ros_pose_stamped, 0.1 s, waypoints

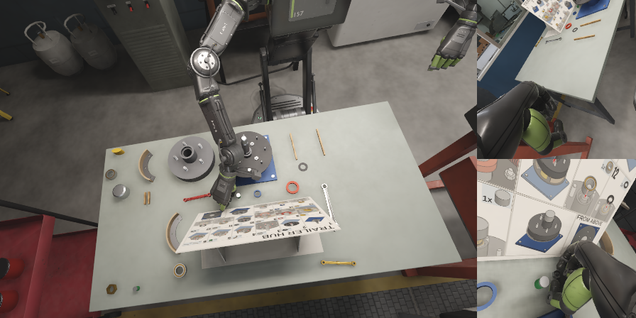R 648 -403 846, 2 3 -100, 80 -60 0, 10, tips 17 29 106, 18 65 108, 6 44 74, -10 40 66, -21 39 60. L 322 397 1016, 0 1 -100, -76 64 0, 8, tips 18 -31 106, 18 -63 108, 7 -43 74, -10 -40 66, -22 -39 60. Base. Camera 893 -296 1761, -41 -5 -91, 13 99 -11
right_pose: {position: {x: 0.6484, y: -0.4026, z: 0.8459}, orientation: {x: -0.896, y: -0.445, z: -0.016, w: 0.007}}
right_gripper: {position: 0.0104}
right_thumb: {thumb_x: 0.0172, thumb_y: 0.0289, thumb_z: 0.1062}
right_index: {index_x: 0.0178, index_y: 0.0651, index_z: 0.1078}
right_middle: {middle_x: 0.0064, middle_y: 0.0435, middle_z: 0.0739}
right_ring: {ring_x: -0.0096, ring_y: 0.0397, ring_z: 0.0657}
right_little: {little_x: -0.0210, little_y: 0.0394, little_z: 0.0595}
left_pose: {position: {x: 0.3218, y: 0.3973, z: 1.0155}, orientation: {x: -0.421, y: 0.907, z: 0.003, w: 0.002}}
left_gripper: {position: 0.0077}
left_thumb: {thumb_x: 0.0177, thumb_y: -0.0305, thumb_z: 0.1064}
left_index: {index_x: 0.0177, index_y: -0.0633, index_z: 0.1079}
left_middle: {middle_x: 0.0066, middle_y: -0.0432, middle_z: 0.0737}
left_ring: {ring_x: -0.0098, ring_y: -0.0398, ring_z: 0.0664}
left_little: {little_x: -0.0216, little_y: -0.0389, little_z: 0.0598}
base: {forward: 0.0000, left: 0.0000, turn_left: 0.000}

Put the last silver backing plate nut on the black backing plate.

right_pose: {position: {x: 0.6484, y: -0.4026, z: 0.8419}, orientation: {x: -0.895, y: -0.446, z: -0.018, w: 0.006}}
right_gripper: {position: 0.0097}
right_thumb: {thumb_x: 0.0173, thumb_y: 0.0297, thumb_z: 0.1062}
right_index: {index_x: 0.0174, index_y: 0.0644, index_z: 0.1073}
right_middle: {middle_x: 0.0063, middle_y: 0.0435, middle_z: 0.0740}
right_little: {little_x: -0.0208, little_y: 0.0394, little_z: 0.0597}
left_pose: {position: {x: 0.3221, y: 0.3970, z: 1.0155}, orientation: {x: -0.421, y: 0.907, z: 0.003, w: 0.001}}
left_gripper: {position: 0.0074}
left_thumb: {thumb_x: 0.0177, thumb_y: -0.0316, thumb_z: 0.1059}
left_index: {index_x: 0.0181, index_y: -0.0625, index_z: 0.1074}
left_middle: {middle_x: 0.0066, middle_y: -0.0432, middle_z: 0.0738}
left_ring: {ring_x: -0.0100, ring_y: -0.0399, ring_z: 0.0662}
left_little: {little_x: -0.0214, little_y: -0.0389, little_z: 0.0585}
base: {forward: 0.0001, left: -0.0001, turn_left: 0.000}
